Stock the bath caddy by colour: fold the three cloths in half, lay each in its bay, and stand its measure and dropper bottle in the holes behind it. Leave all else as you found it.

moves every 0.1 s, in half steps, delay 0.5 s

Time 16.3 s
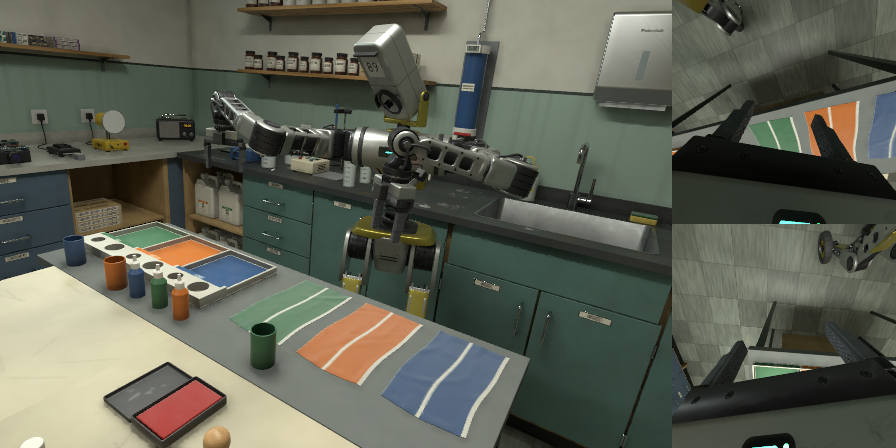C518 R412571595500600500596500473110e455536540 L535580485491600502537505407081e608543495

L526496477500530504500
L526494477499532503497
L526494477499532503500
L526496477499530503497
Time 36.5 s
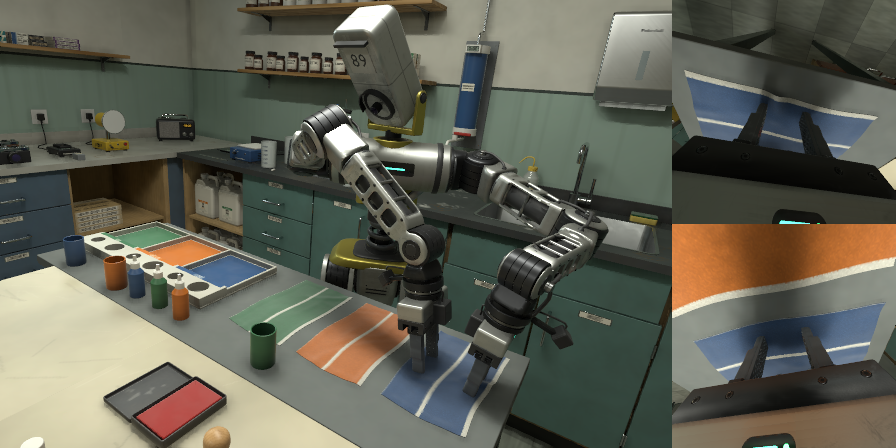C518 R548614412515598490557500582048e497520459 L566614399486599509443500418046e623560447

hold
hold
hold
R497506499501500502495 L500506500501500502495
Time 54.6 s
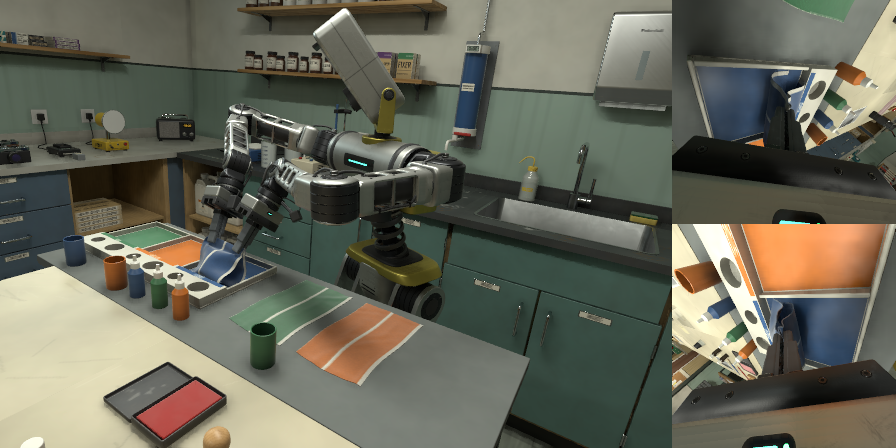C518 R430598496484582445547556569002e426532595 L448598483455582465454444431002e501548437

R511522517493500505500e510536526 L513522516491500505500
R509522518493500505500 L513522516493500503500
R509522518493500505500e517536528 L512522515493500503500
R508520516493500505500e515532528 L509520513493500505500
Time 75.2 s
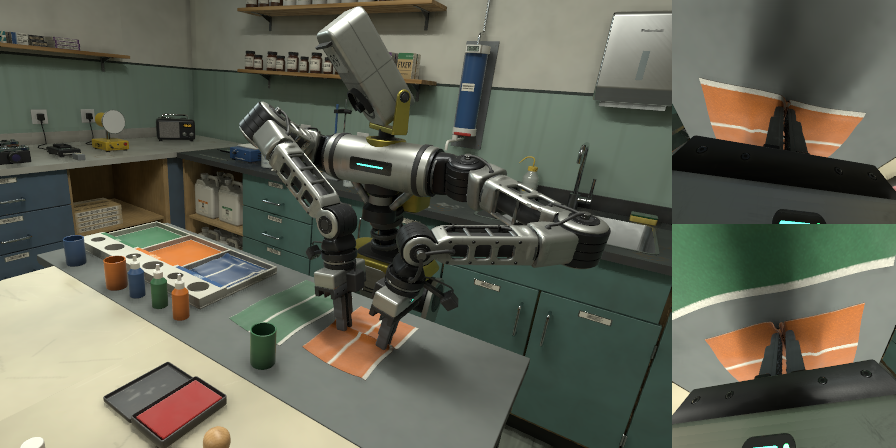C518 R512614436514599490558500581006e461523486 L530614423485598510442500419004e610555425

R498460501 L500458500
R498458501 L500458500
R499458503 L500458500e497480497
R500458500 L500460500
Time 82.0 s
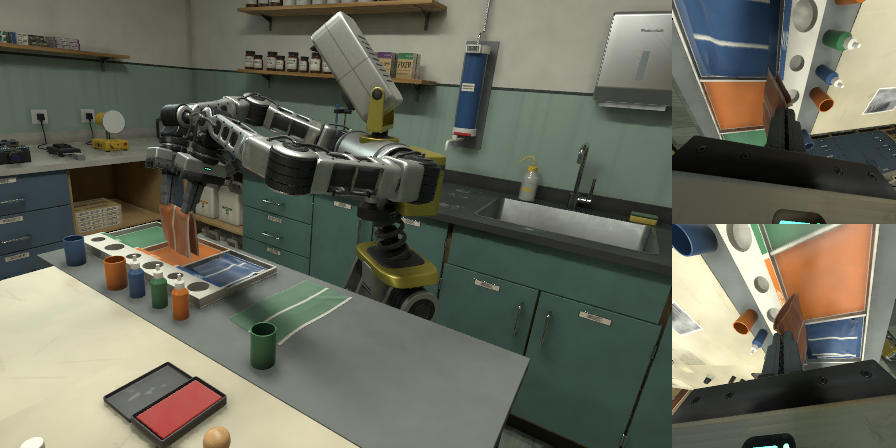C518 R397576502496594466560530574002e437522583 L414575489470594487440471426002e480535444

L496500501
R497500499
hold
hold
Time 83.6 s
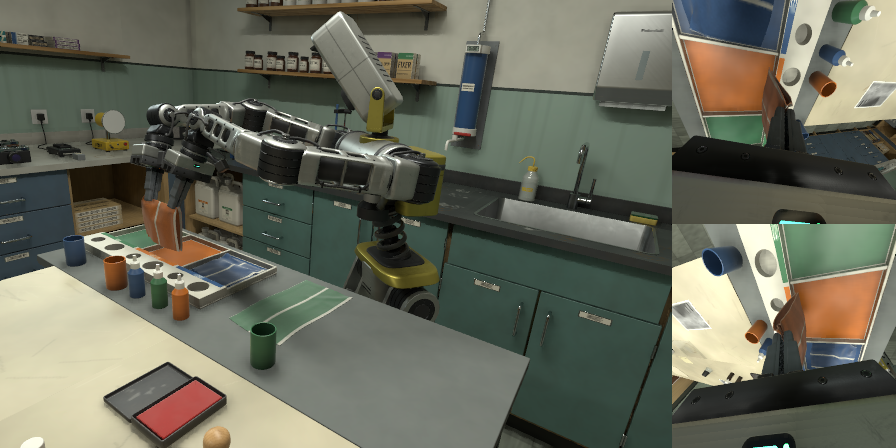C518 R387577507495592462552535578002e436526583 L406576494466592482448466422002e475535454

R508530510495500504500 L507530508496498501500
R509528513495500504500 L511528513494498502500
R510524515495500504500 L512526515493500505500
R511522517493500505500 L513524516493500505500
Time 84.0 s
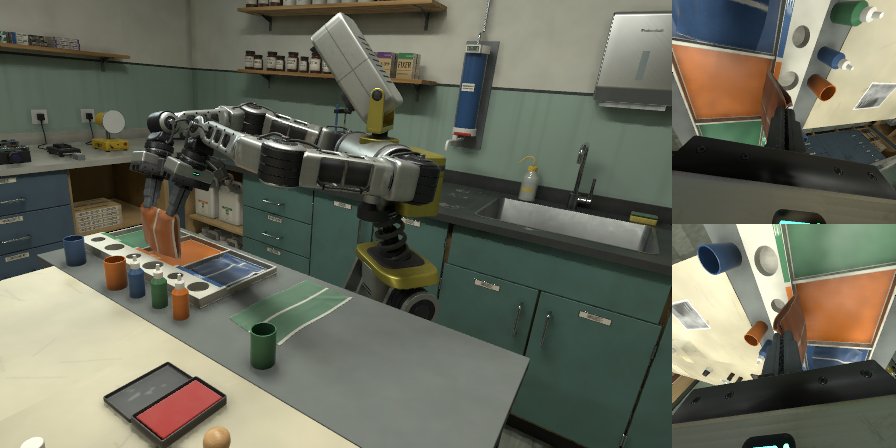C518 R387582505494591460552537577002e435528584 L406581492465591479448462423002e476537453

R512520521491500505500 L515522518493500505500
R513520523491500505500 L517518521491500505500
R513518523493500505500 L515516522491500504500
R513518523493500505500 L514518520491500504500
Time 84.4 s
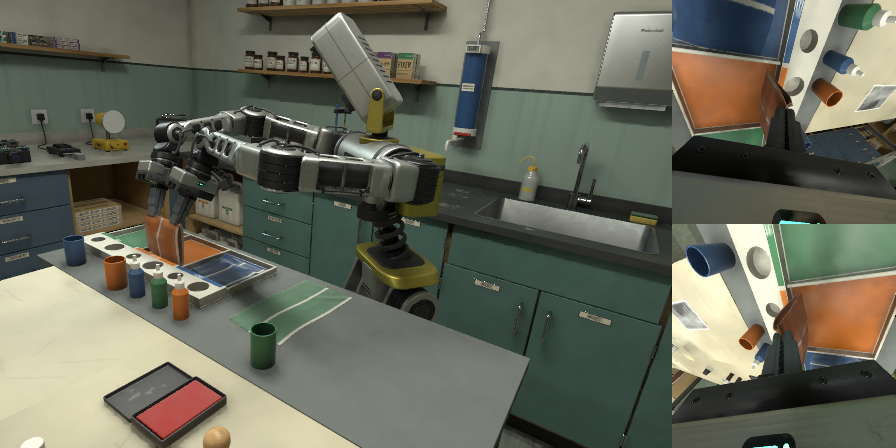C518 R389587507491590457551542576002e435531590 L407587495463589476450458424002e475539454

R513518523491500505500 L514520520493500505500
R512520521491500505500 L516520520491500505500
R512518521493500505500 L516520520491500504500
R512518521493500505500e512502532 L514520518493498503500
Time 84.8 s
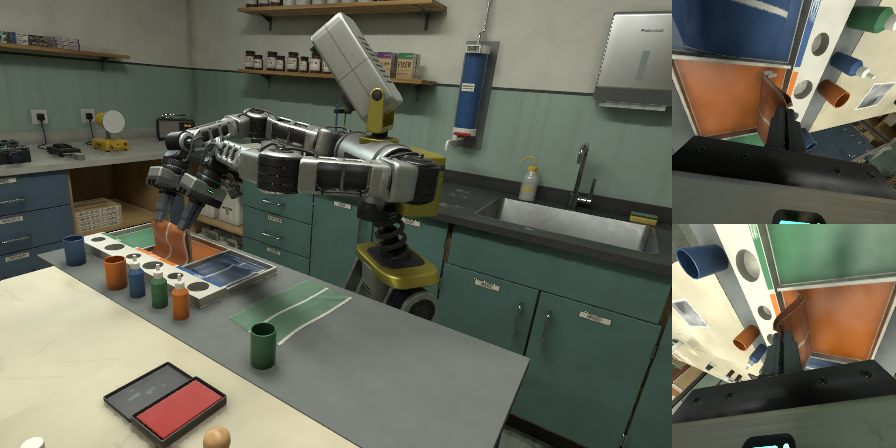C518 R392592512488587451549548573002e436532599 L410591499459586471451452427002e474541456

R513520523493500505500 L514520518493498505500
R513520523491500505500 L514518518491500505500
R512520521491500505500 L514518518491500505500
R512520521494500507500 L514520518493500505500e496502523
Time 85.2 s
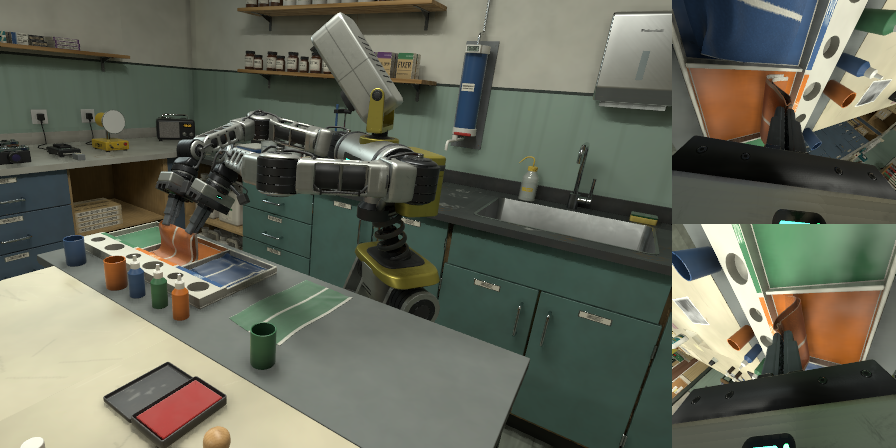C518 R395596516485583447547553570002e438535606 L413595504456583466453446430002e473543460

R512522519494500507500 L515522518493500503500
R512522519493502505500 L515522518493500503500
R512522521493502505500 L514524518493500505500
R510522520491500505500 L513524516491498505500
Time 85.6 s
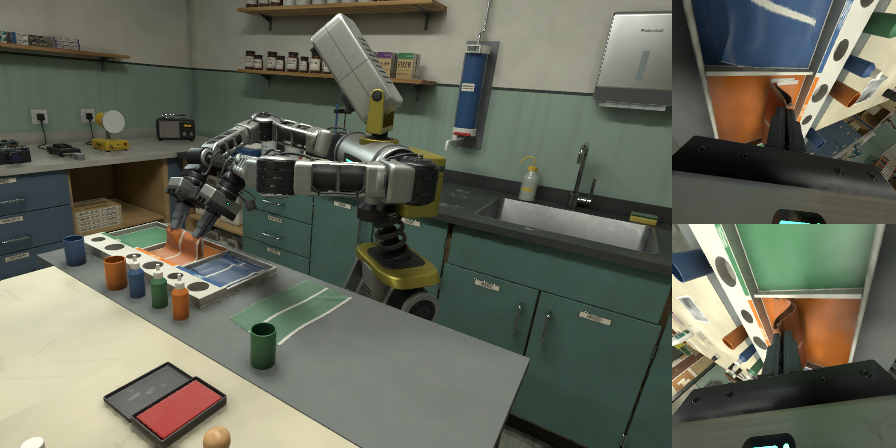C518 R398600520482579442545559567002e441536613 L416600508453579461455441433002e472545464

R509522518491500505500 L512522515491498505500
R508522516493500505500 L510520515493500503500
R508518514495500504500 L511520513494500502500
R506514510497500503500 L507514508
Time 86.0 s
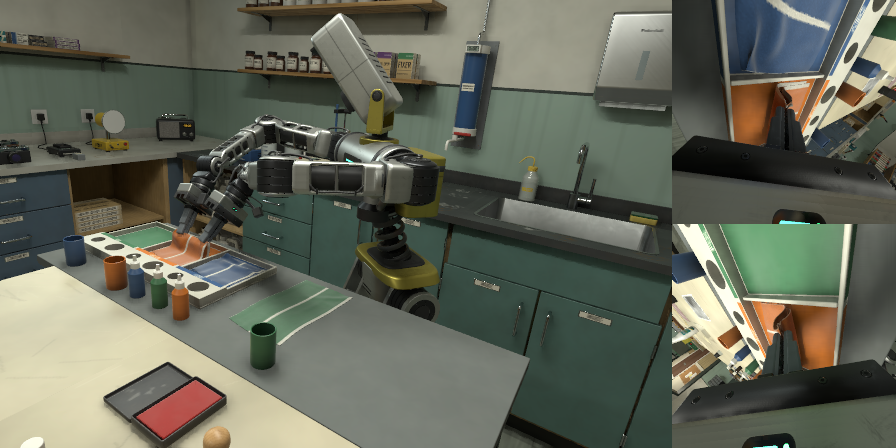C518 R400604524479576438543564564002e444539619 L419604512450576458457436436002e472547469

R503508507 L504508505496500501500
R500504504498502501500
hold
hold
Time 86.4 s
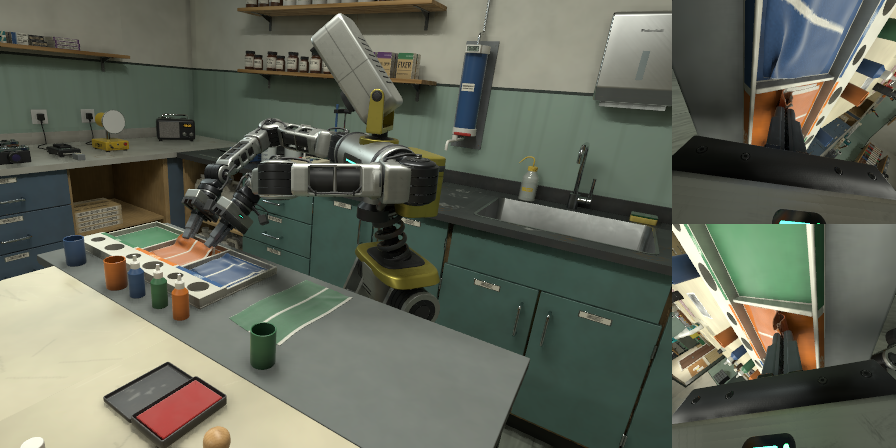C518 R402609528477572434540568561002e446542623 L421609515448572454459432439002e472550475

hold
R501496502500500500514 L503498501502498499515
R501494504 L503494503502498499514
R504490505503500497500 L504490505503500497500
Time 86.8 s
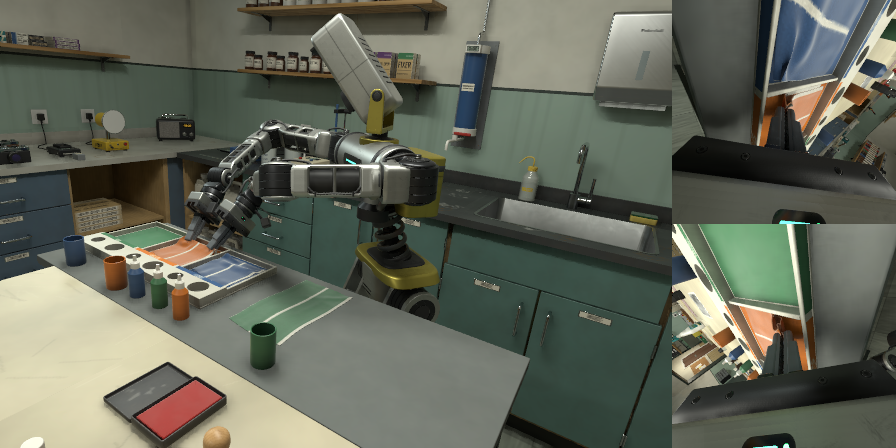C518 R403610529476571434540569560002e447543624 L422610516447571453460430440002e472550476

R505486507507500495500 L505486509507500495503
R505484509509500495500 L506484510509500495500
R509484512510500494506 L507482512510500494503
R509482513510500494500 L508482514510500494500
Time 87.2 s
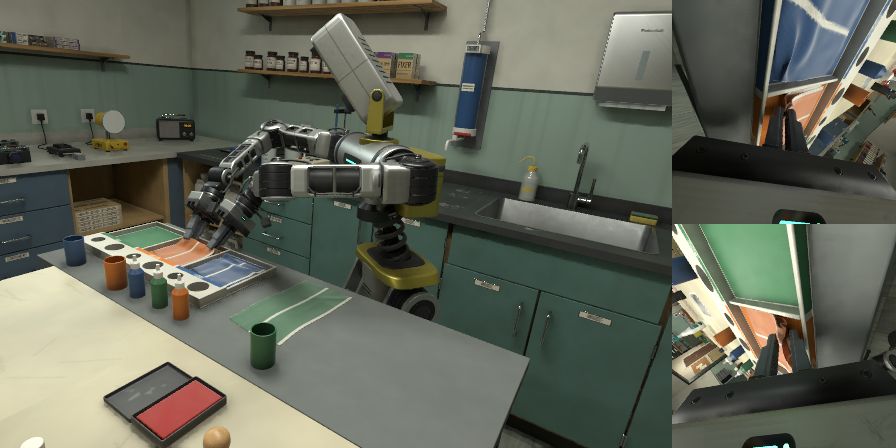C518 R403610529476571434540569560016e447543624 L422609516448571453460431440016e472550476

R509482513510500492500 L509482512510500494500
R506482510510500492500 L505484509510500492500
R502484506512500493504 L502482506510500492504
R501482502512500493500 L501482504510500494500
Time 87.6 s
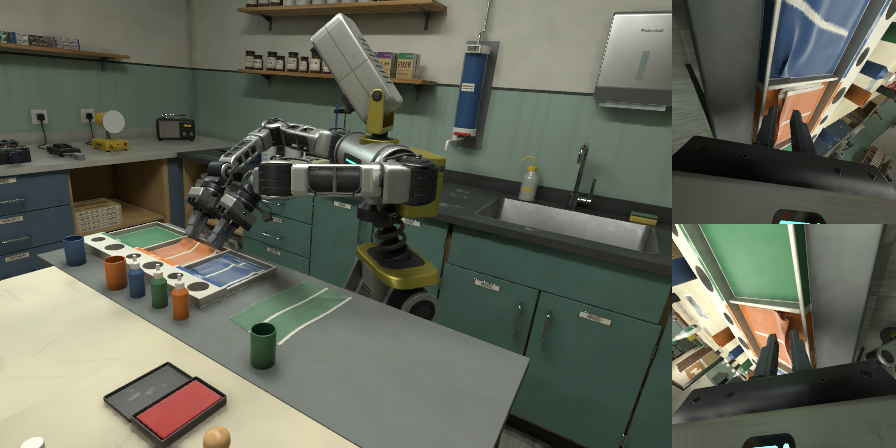C518 R404606531479576438543564564022e448540625 L423606518451576457457436436022e472549474

R503480501510500492500 L501482502510500494500
R503480501510498492500 L501482502510500492500
R503482501510498494503 L501480502510500494504
R500482500510500494500 L503482501510500494500
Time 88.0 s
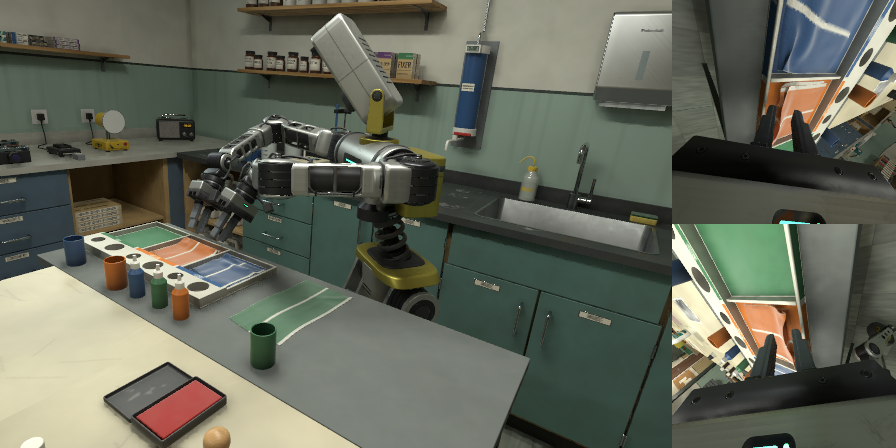C518 R406603533483581444546557568026e448537625 L425602520455581463454444431026e472547473

R500480500510500494500 L503482501510500494500
R501480502510500492500 L501482502510500492500
R500480500510500492504 L500480500510500492503
R499480498510500494500 L499480498510500494500
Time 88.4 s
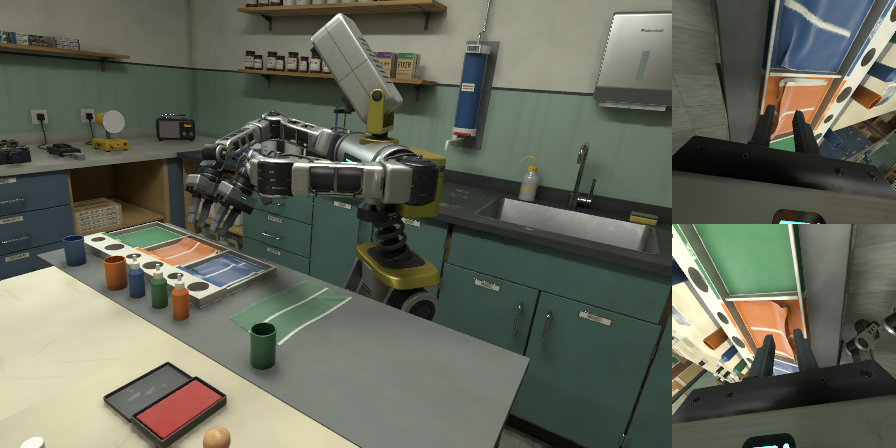C518 R406598534488586451548549573029e447535622 L425598521459586470452451427030e472546470

R499482498510500494500 L499480498510500494500e501488487
R499482498510500494500 L499482498509500495500
R499484496509500495500 L499484496507500495500
R499490498505500496500 L499490498507500495500
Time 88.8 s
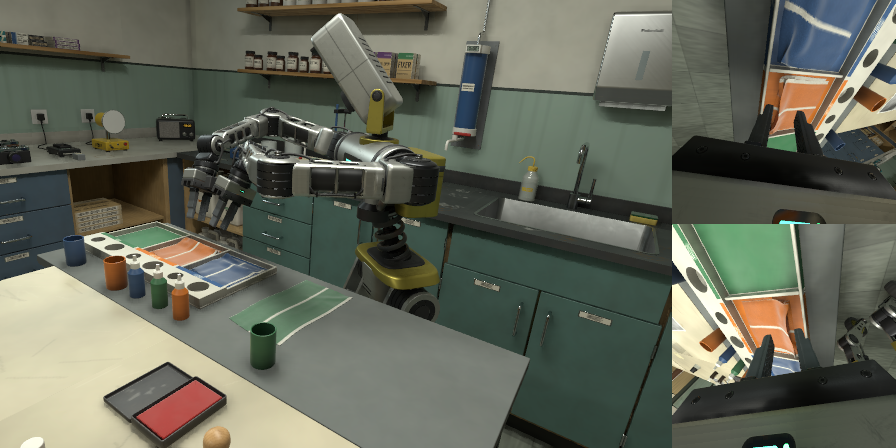C518 R406594534493590457551540576033e445532619 L425594521464590477449460424033e472545467

R499492498503500497500 L497492499503500497504
hold
L500500500500500500500
hold
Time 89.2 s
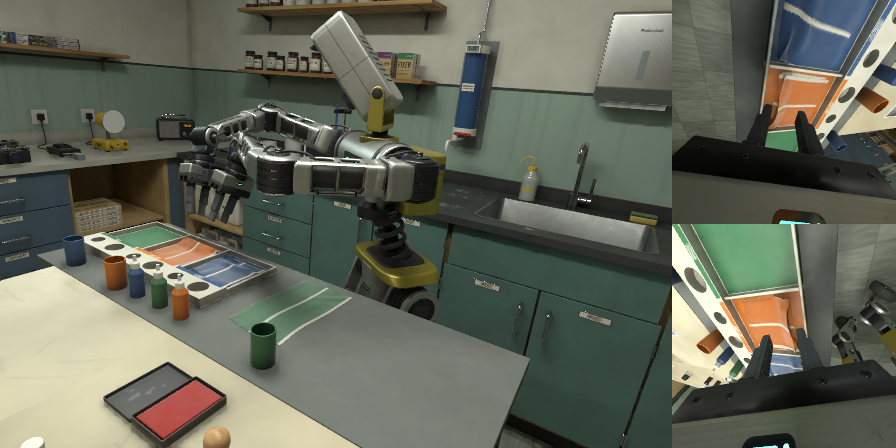C518 R406590533497593464552533579033e443528615 L425590521467593483448467421033e472544464

L500500500500500500504
L500500500500500500497
hold
hold
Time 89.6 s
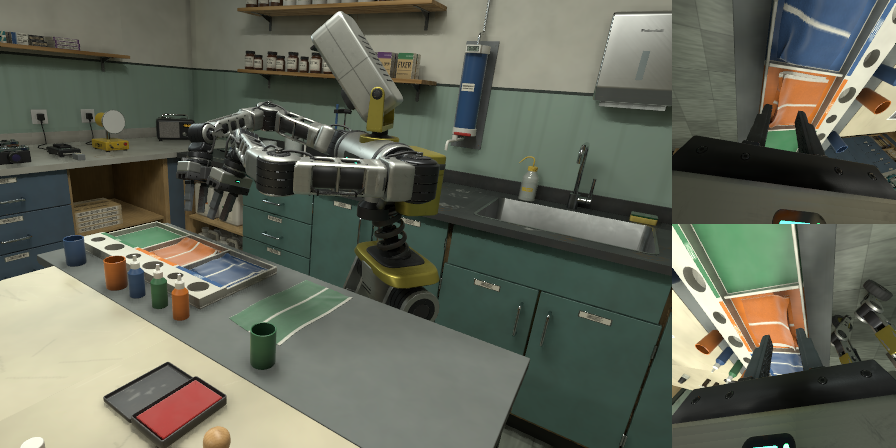C518 R406589533498594465553531579033e443527614 L425589520469594484447469421033e473543464

R504502500500504500500 L503500497502504499500
R511504500501508497500 L507502495501508497500
R521508498503514497500 L513506491502514495500
R530512499506520493500 L520510486503520492500
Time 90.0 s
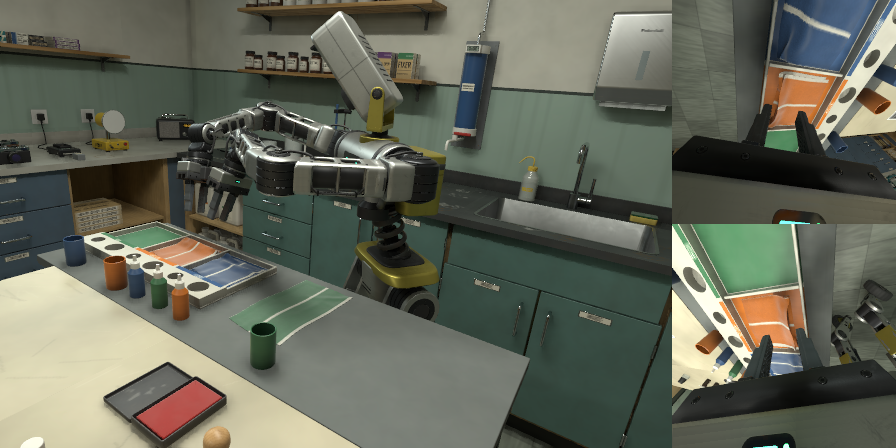C518 R406589533498594465553531579033e443527614 L425589520469594484447469421034e473543464

R538514498505528492500 L524512480507526491500
R544514498506530489500 L528514478507530491500
R548516496506532489500 L531514480506532489500
R550516496506532489500e501484491 L529514480506532489500
R550516496506532489500e502482489 L529514480506532489500
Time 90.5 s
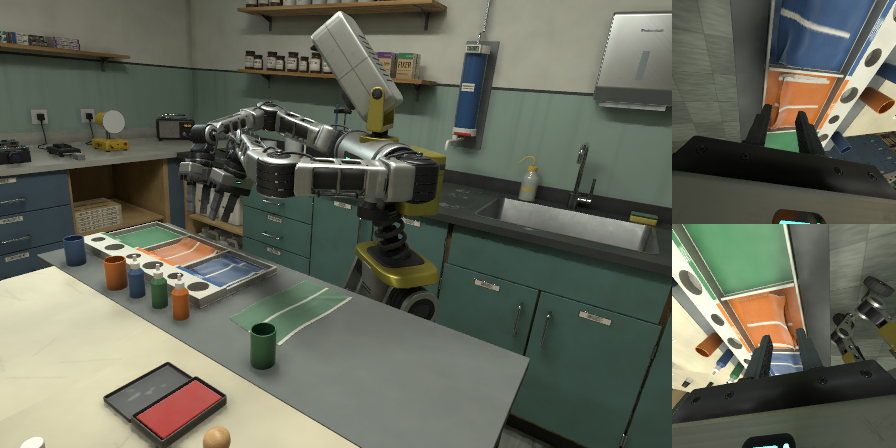C518 R409591533497594467560528575033e443527614 L427590519470595488440472425034e474545459

R549514494506532489500 L530516482506532489500
R551514493506532489500 L530516482506532489500
R551514493506530489504 L528514483506532489504e517508468
R550514491506530489500 L528514483506532489500
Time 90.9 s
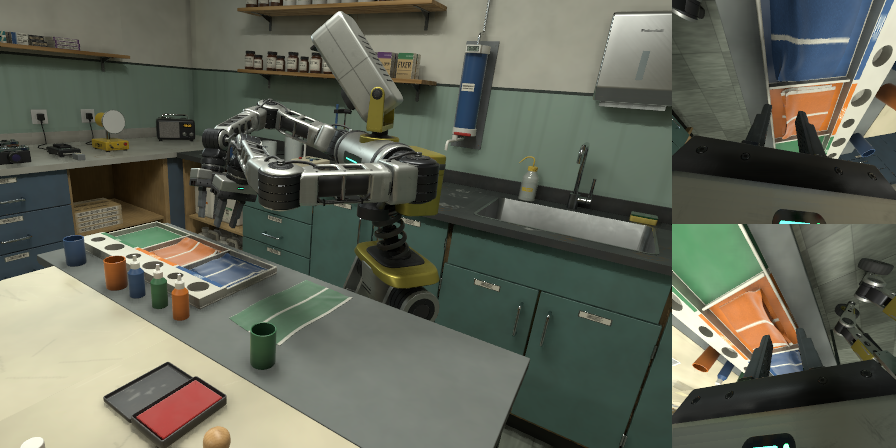C518 R419594532497596472577520561033e444524614 L433593515476597499423480439034e477548449

R550514491506532489504 L528516483506530489500
R546512491506530489500 L525516486506528489503
R539508491505524492500e495486476 L521512488505524492504
R533506491503516492500e505456464 L515508490502516495500
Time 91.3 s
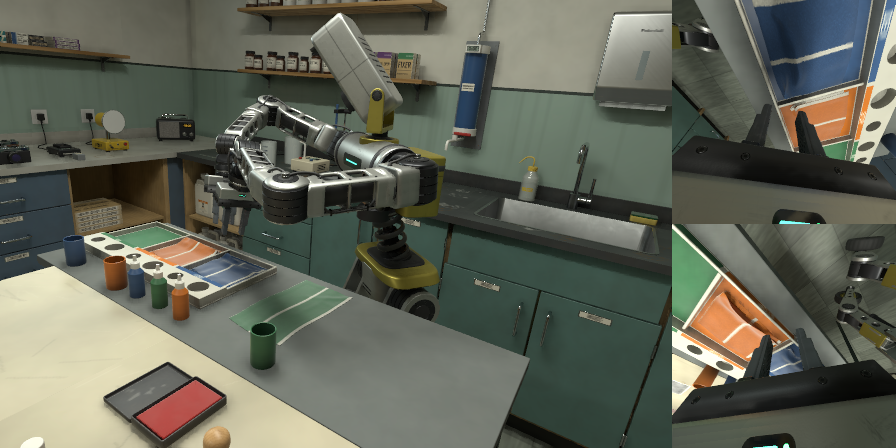C518 R429597531499597477590511542033e444521611 L439596511484598509410489458034e481552441

R520504497502510495500e517430455 L510506494501510497500
R506502500502506499500e516446468 L506504498501506497500
Re508480488
L498500501
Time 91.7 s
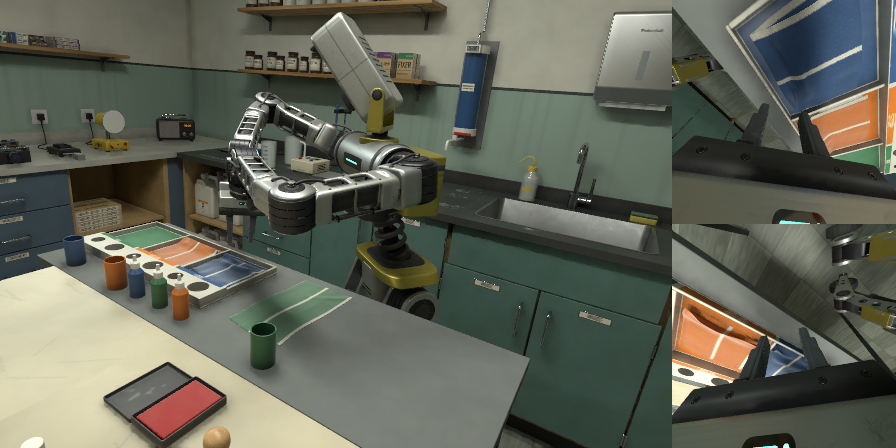C518 R439600529501598481598503521041e442519606 L445599507494599516402498479042e484554436

R498498501
hold
B500500501
B500500506
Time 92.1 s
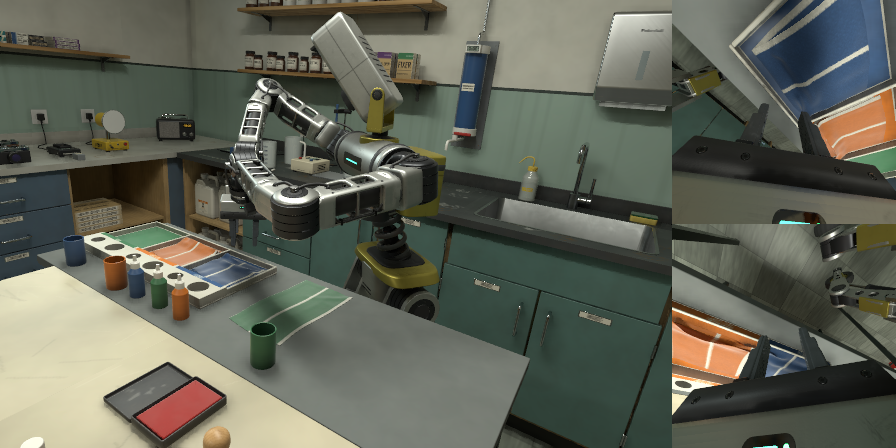C518 R443601529502599483599500514041e445509600 L447601506498598517401500486042e485555435

B500500516
B500500528
R501500497 B500500539
L501500497 B500500549
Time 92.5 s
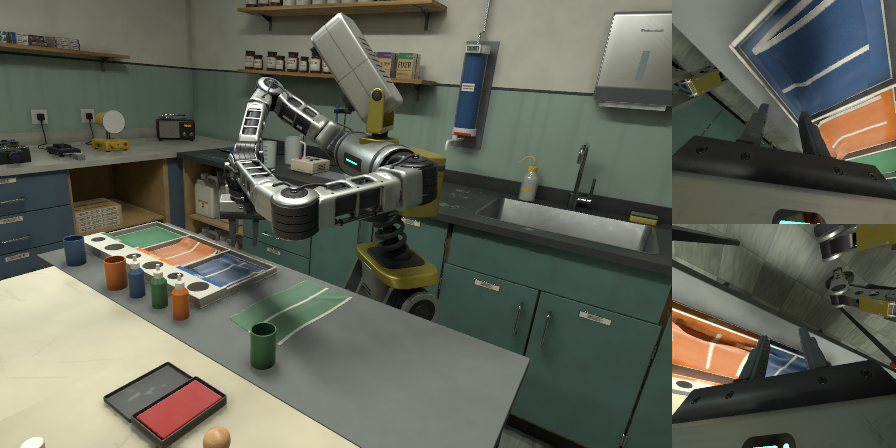C518 R443600529502599483599500514041e445509600 L446600506498598517401500486042e485555435

L501500497500498500500 B500500557
B500500565
B500500571
B500500576
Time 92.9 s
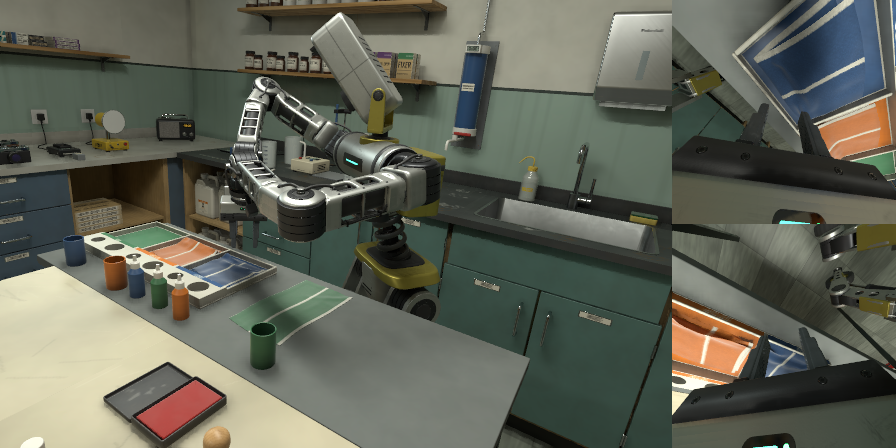C518 R443600523503598483598500520041e440509592 L448600501497599517402500480042e492555432

B500500579
R501500497 B500500580
B500500580
R500500500 B500500577
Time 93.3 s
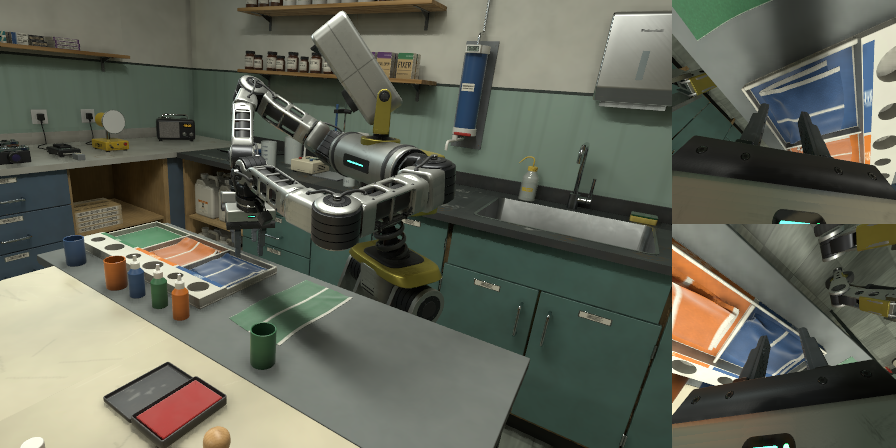C518 R447600506506599484593500537041e431509573 L455600485494599516408500462042e512555425

B500500573
L500500500 B500500567
B500500559
B500500551
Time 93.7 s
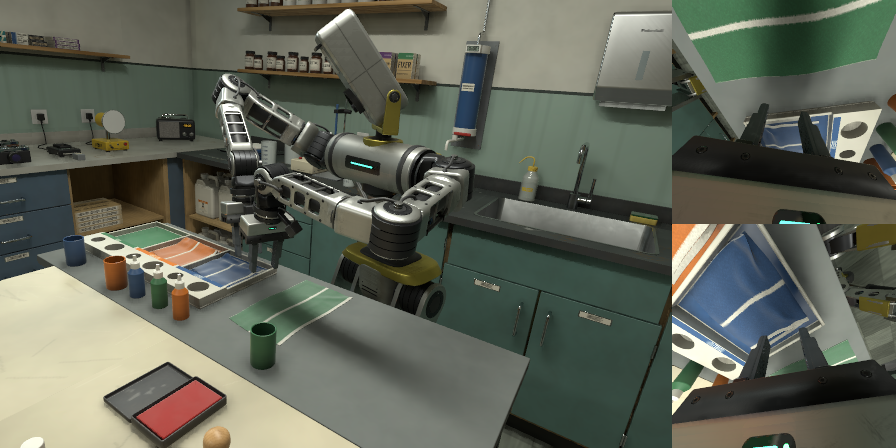C518 R456600485510599486582500558041e425509546 L469601467490598514419500441042e538555421

B500500541
L498500501 B500500531
R498500501 B500500519
B500500508
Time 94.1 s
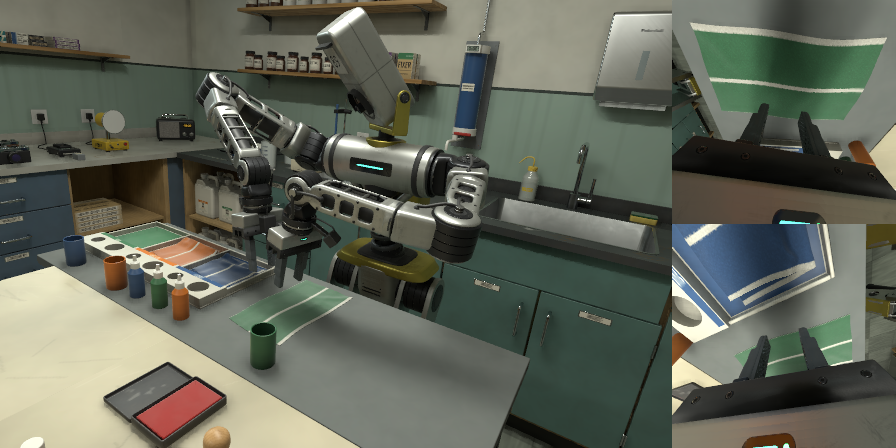C518 R467600469513599489568500574041e424509523 L484601454487598512433500426042e561555424

R499500503 L498500501
R499500503
hold
hold
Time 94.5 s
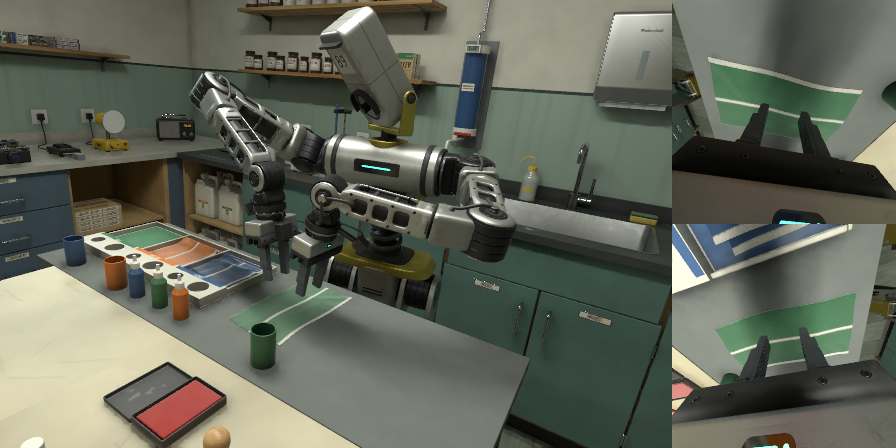C518 R475600461514599490559500581041e426509512 L493601448486598510442500419042e571555426

hold
R500502500 L500502500
R500506500 L500506500
R500514500 L500514500
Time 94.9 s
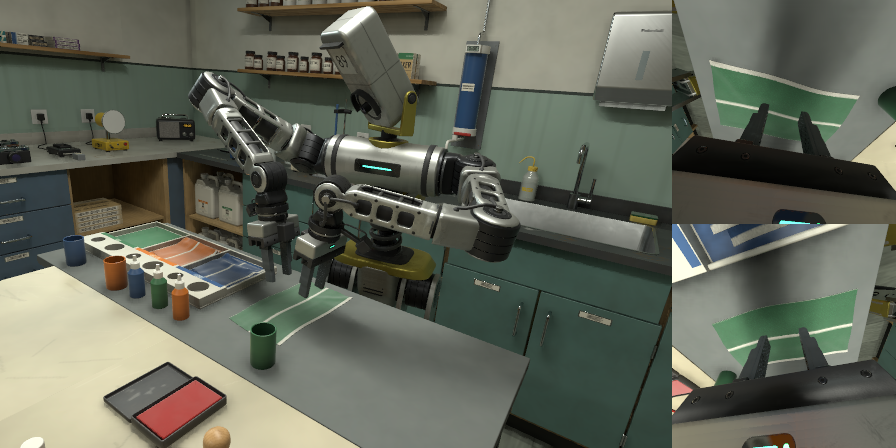C518 R475600461514599490558500581041e426509512 L494601448486599510442500418042e571555426

R500520500e506500489 L500518500
R502524499e513494484 L500522500
R501524497e518490480 L502524499
R499526498e518492480 L502526499
R499526498e518492480 L500528500
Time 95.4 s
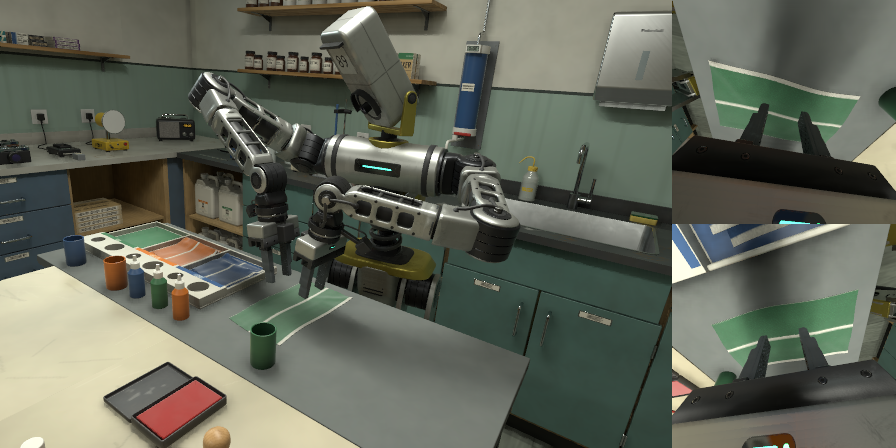C518 R475602461514599490558500581041e426510511 L494602448486599510442500418042e571556427

R499526498e520494479 L498528501
R499524498e520494479 L500526500
R500522500e516496481 L500522500
R500520500e511500485 L500520500
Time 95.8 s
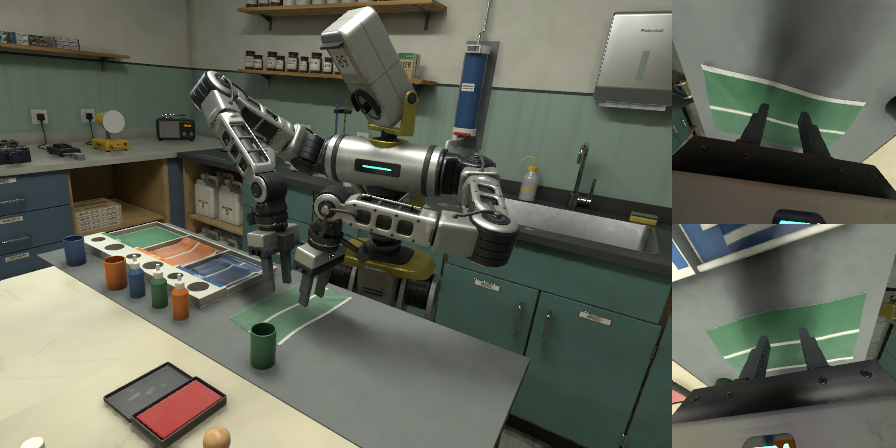C518 R475607461514599490558500581041e429508507 L494607448486599510442500418042e572558427

R500514500e507504491 L500516500
R499508498500498500500e502504495
R499506498 L499506498500502500500
hold
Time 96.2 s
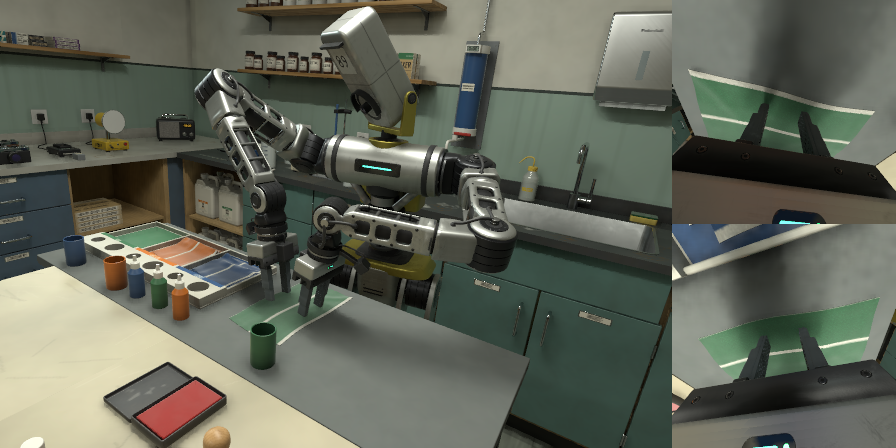C518 R475612460514599490558500581041e433507503 L494612448486598510442500418042e572561427

hold
R500506500500500500497 L499506498500500500496
hold
hold
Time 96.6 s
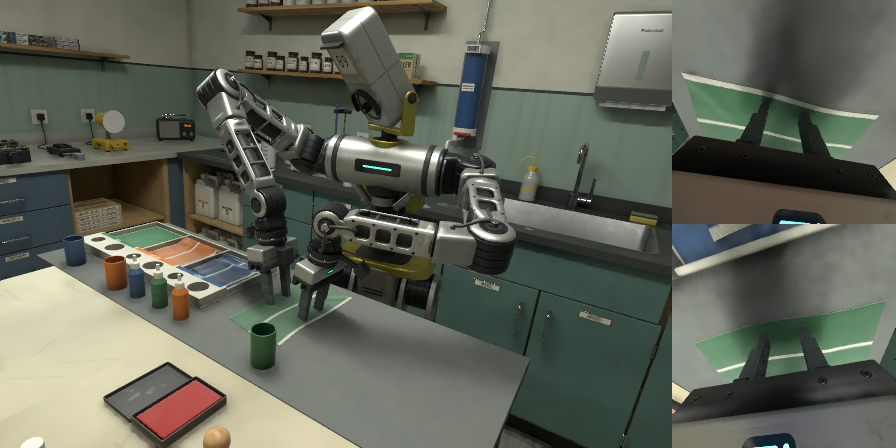C518 R475614460514599490558500582041e434507502 L494614448486598510442500419042e572562428

hold
R497506499500500500495 L500506500500500500495
hold
hold
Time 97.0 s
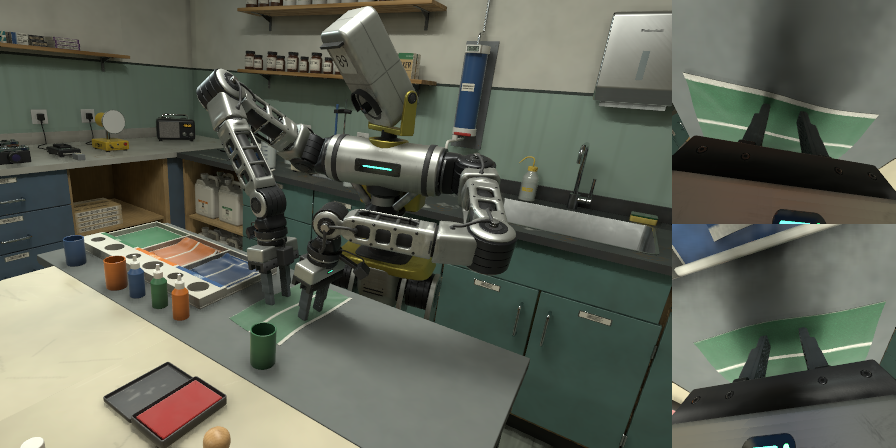C518 R476614461514599490558500582039e434507502 L494614448486598510442500419039e572562428

R497506499500500500496 L500506500502500499496
hold
hold
R497506499500500500495 L500508500500500500496
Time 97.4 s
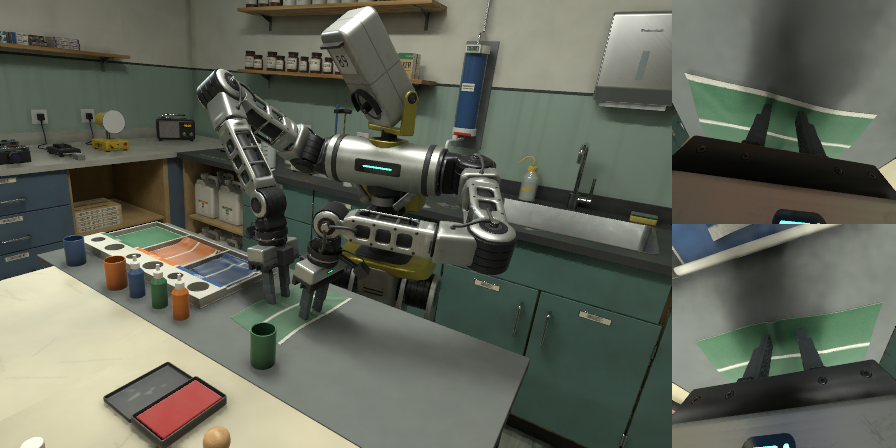C518 R476614461514599490558500582034e434507502 L494614448486598510442500419034e572562428

hold
R497506499500502500496 L502506499500498500496
hold
hold
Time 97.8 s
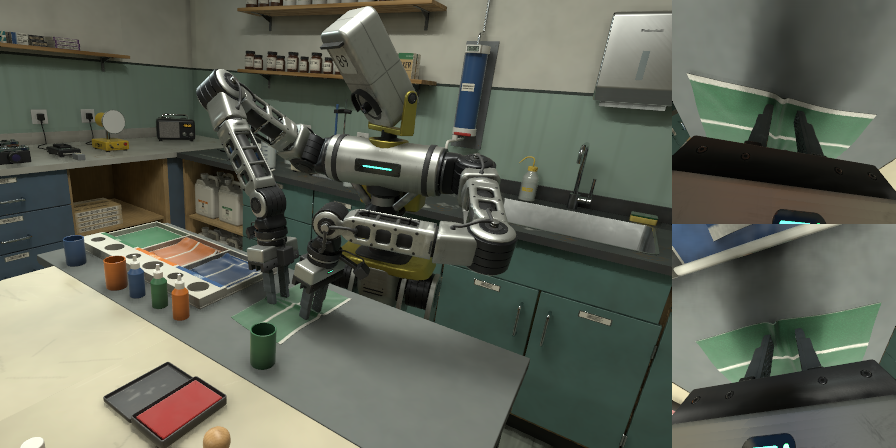C518 R476614460514598490558500582031e433507502 L494614448486598510442500419030e572562428

hold
R497506499500500500496 L499508498502500499496
hold
L499508498499500498500
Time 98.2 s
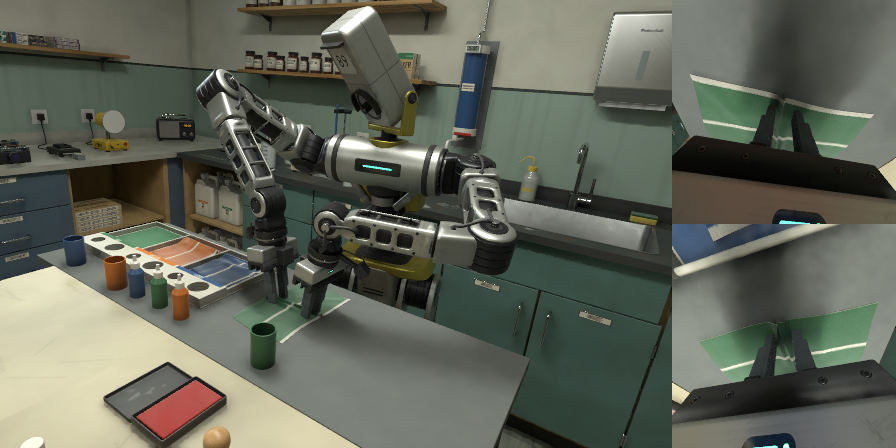C518 R475614460514598490558500581023e433507502 L494614448485598510442499418023e572562428

L499508498499500498497
hold
hold
R499506498500500500495 L502506499500500500497
hold
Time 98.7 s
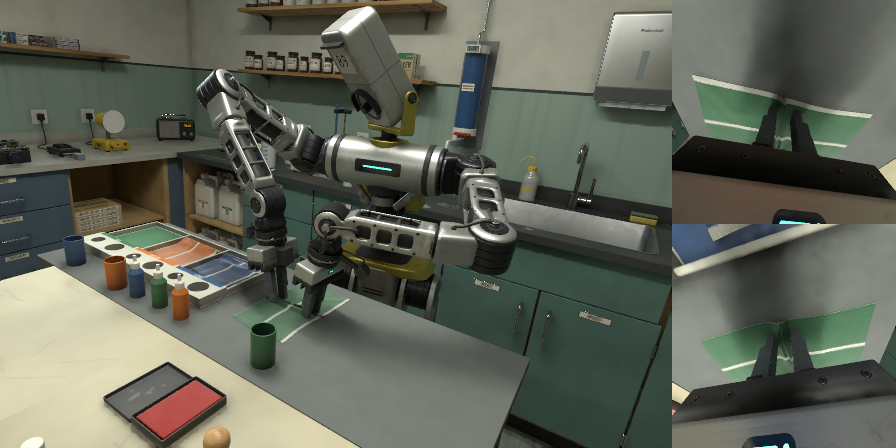C518 R475614460514598490558500581020e433508502 L494614448485598510442500419020e572562428

R498506501
hold
R498506501501500502496 L500508500502500499497
hold
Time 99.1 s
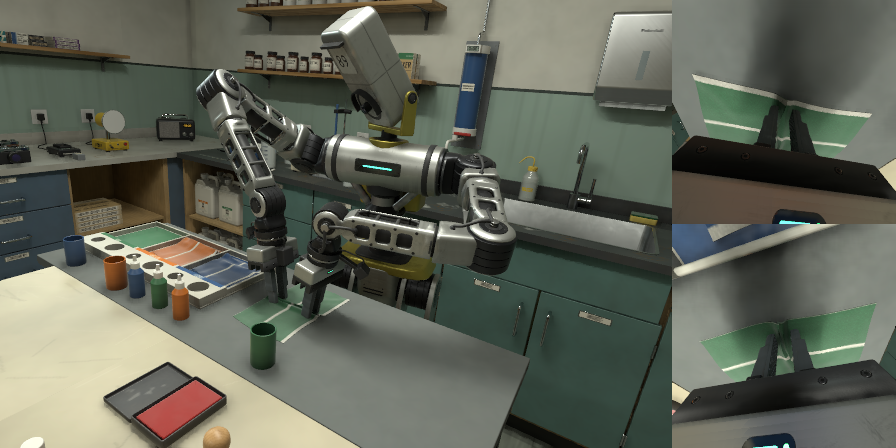C518 R475614460515598490558500581020e433508502 L494614448486598510442500419015e572562428

hold
hold
R497506499500500500497 L500506500499500498497
L500506500500500500505
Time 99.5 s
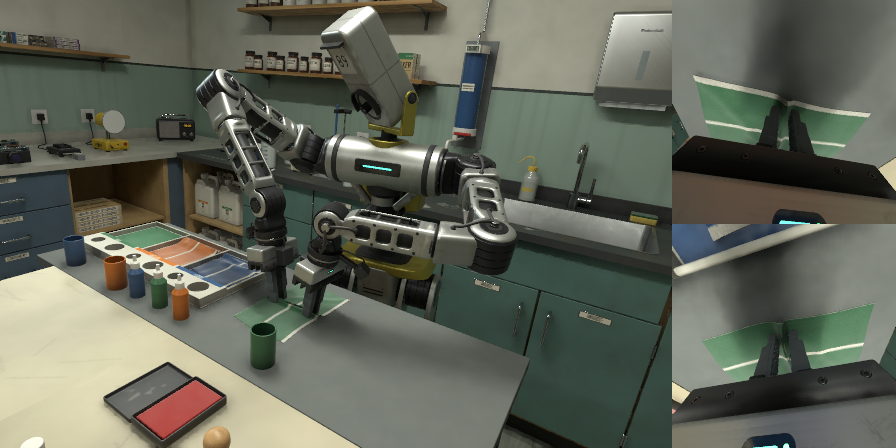C518 R476614460514598490558500582012e434507502 L494614448485598510442500419012e572562428

hold
L502506499502500499514
hold
R497506499500500500497 L500508500499500498497
